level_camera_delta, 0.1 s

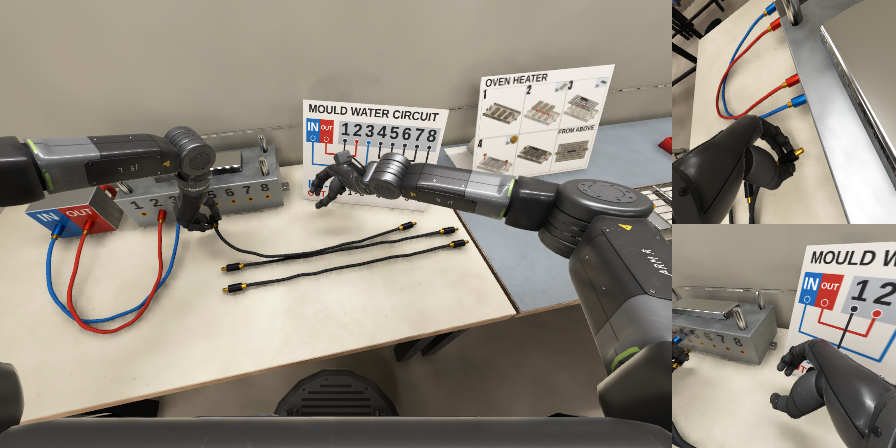R -46 497 469, -63 77 -12, -19 0 98, 34, tips 14 23 125, 24 71 125, 6 72 125, -10 40 66, -21 39 60. L -316 530 420, 28 94 19, 84 -34 43, 13, tips 15 -33 124, 24 -61 125, 6 -61 125, -10 -43 56, -22 -42 51. Base. Head 0 52. Camera 588, 0 79 61, 100 0 0

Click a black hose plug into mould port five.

R500500500500500500499t500500500i500500500m500500501r500500500l500500500 L497502511506518497487t503474489i497515495m499511495r500500500l501501500 B500500500
